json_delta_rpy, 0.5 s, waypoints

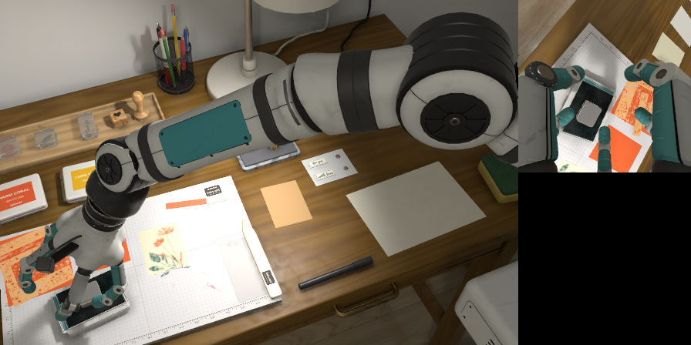R 435 694 838, -2 55 -84, 96 -22 -17, 88, tips 0 -52 147, 49 -16 147, 30 42 147, -31 42 147, -50 -16 147. Camera -65 578 1589, 60 -24 -76, -37 -93 -1

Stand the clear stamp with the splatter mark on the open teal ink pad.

{"arm": {"position": {"x": -30.7, "y": -55.7, "z": 65.7}, "rotation": {"roll": -0.7, "pitch": -0.2, "yaw": -6.9}, "grip": 0.61, "thumb": {"thumb_x": 0.0, "thumb_y": -3.7, "thumb_z": 0.0}, "index": {"index_x": 4.4, "index_y": -1.5, "index_z": 0.0}, "middle": {"middle_x": 2.0, "middle_y": 3.9, "middle_z": 0.0}, "ring": {"ring_x": -2.1, "ring_y": 3.3, "ring_z": -0.3}, "little": {"little_x": -3.4, "little_y": -1.5, "little_z": -0.3}}}
